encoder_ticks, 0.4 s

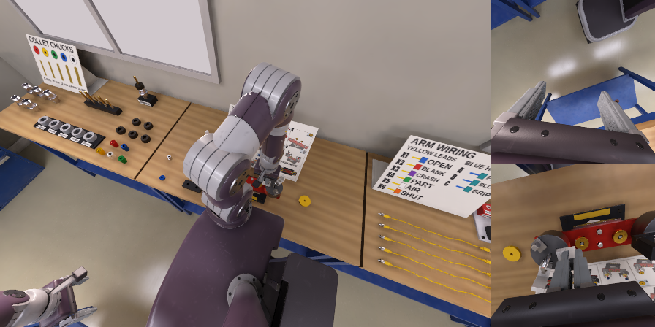R joints 107 -2 60 116 2 6 -20, -1 -391 154, 0 0 -100, 100 0 0, 10. L joints 1 15 43 98 0 24 56, 397 195 182, 0 0 -100, -84 54 0, 89. Torso joints 859. Base. Head -69 61. Camera -36 -63 867, 17 -46 -87, -93 -36 0
3266,2029,2735,3363,2074,2113,1826,10,2062,2221,2540,3158,2048,2319,2689,89,859,0,0,2048,1261,2738

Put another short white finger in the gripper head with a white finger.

3267,2041,2742,3354,2075,2104,1824,0,2061,2221,2540,3159,2048,2319,2690,89,859,0,0,2048,1262,2738
